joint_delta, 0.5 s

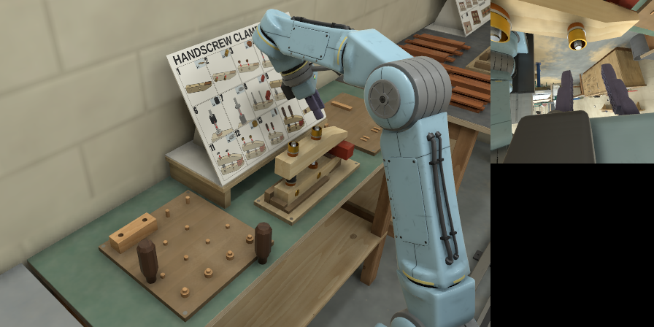R joints 28 21 11 77 -73 130 -94, 453 -219 206, -44 -26 -86, 50 -87 1, 36. Torso joints 299. Base. Camera 16 538 665, 53 -63 -57, -76 -65 0

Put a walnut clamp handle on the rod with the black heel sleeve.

B500475500
